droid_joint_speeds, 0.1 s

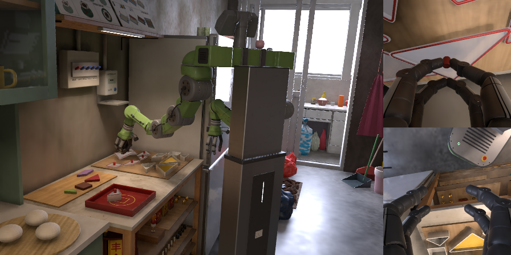R joints -12 -53 75 95 71 -160 -34, 327 -146 109, 0 0 -100, -46 89 0, 60, tips 18 -38 147, 18 37 147, -18 37 147, -18 -38 147. L joints 2 36 10 57 143 100 76, 713 248 63, 32 11 -94, -34 94 0, 5, tips 18 9 145, 18 -12 146, -18 -5 145, -18 4 145. Torso joints 690. Base. Camera -1076 1086 616, 78 -59 -20, -60 -80 5

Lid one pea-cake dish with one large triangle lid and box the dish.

[0.00, 0.00, 0.00, 0.01, 0.00, 0.00, 0.00, 0.52, 0.000, 0.000, 0.000, 0.000, 0.000, 0.000, 0.000, 0.000, 0.000, 0.000, 0.000, 0.000, -0.13, -0.88, 0.55, 0.91, -0.45, 0.82, -0.34, 1.00, 0.000, 0.000, 0.000, 0.000, 0.000, 0.000, 0.000, 0.000, 0.000, 0.000, 0.000, 0.000, 0.001, 0.000, 0.000, 0.00]
